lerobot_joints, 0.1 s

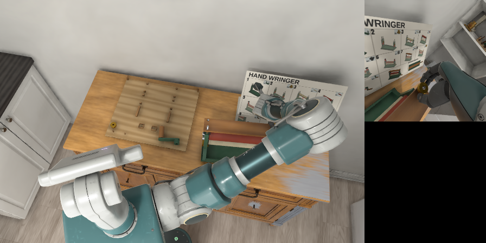R joints -6 122 -45 109 63 -48 126, 300 -612 257, 0 0 -100, -3 -100 0, 25, tips 14 26 125, 24 65 126, 7 66 126, -10 40 66, -21 40 59. Torso joints 881. Base. Camera -107 -113 1256, 47 -13 -88, -30 -95 -2
{"j1.pos": -5.6, "j2.pos": 121.9, "j3.pos": -44.6, "j4.pos": 109.3, "j5.pos": 63.5, "j6.pos": -48.1, "j7.pos": 126.4, "grip.pos": 26, "thumb_x.pos": 14.3, "thumb_y.pos": 25.8, "thumb_z.pos": 125.0, "index_x.pos": 24.1, "index_y.pos": 65.3, "index_z.pos": 125.6, "middle_x.pos": 6.5, "middle_y.pos": 65.6, "middle_z.pos": 125.6, "ring_x.pos": -9.9, "ring_y.pos": 40.0, "ring_z.pos": 66.1, "little_x.pos": -21.2, "little_y.pos": 39.5, "little_z.pos": 59.2, "t1.pos": 881.2, "forward.pos": 0.0, "left.pos": 0.0, "turn_left.pos": 0.0}

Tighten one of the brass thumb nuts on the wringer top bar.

{"j1.pos": -5.8, "j2.pos": 121.7, "j3.pos": -43.8, "j4.pos": 108.9, "j5.pos": 64.6, "j6.pos": -49.3, "j7.pos": 126.6, "grip.pos": 9, "thumb_x.pos": 16.3, "thumb_y.pos": 40.8, "thumb_z.pos": 121.0, "index_x.pos": 23.1, "index_y.pos": 60.3, "index_z.pos": 123.6, "middle_x.pos": 5.5, "middle_y.pos": 60.6, "middle_z.pos": 123.6, "ring_x.pos": -9.9, "ring_y.pos": 40.2, "ring_z.pos": 65.9, "little_x.pos": -21.2, "little_y.pos": 39.5, "little_z.pos": 58.2, "t1.pos": 881.3, "forward.pos": 0.2, "left.pos": -0.2, "turn_left.pos": 0.0}
